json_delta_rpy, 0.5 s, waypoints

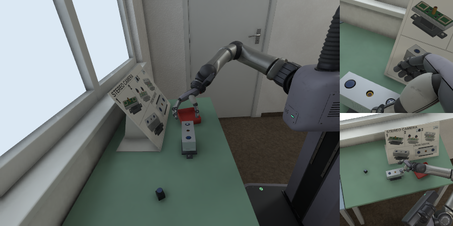R 510 20 128, -3 62 -78, 100 5 0, 66, tips 13 0 105, 18 78 105, 3 78 105, -10 80 102. Base. Camera 484 576 458, 14 -86 -49, -99 -11 -10

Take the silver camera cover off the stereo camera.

{"arm": {"position": {"x": -3.9, "y": 19.8, "z": -13.3}, "rotation": {"roll": 0.1, "pitch": 0.0, "yaw": 0.3}, "grip": 0.73, "thumb": {"thumb_x": 0.0, "thumb_y": 2.3, "thumb_z": 0.0}, "index": {"index_x": 0.0, "index_y": -2.3, "index_z": 0.0}, "middle": {"middle_x": 0.0, "middle_y": -2.0, "middle_z": 0.0}, "ring": {"ring_x": 0.0, "ring_y": -3.0, "ring_z": 0.0}}, "base": {"forward": 0.0, "left": -0.1, "turn_left": 0.0}}
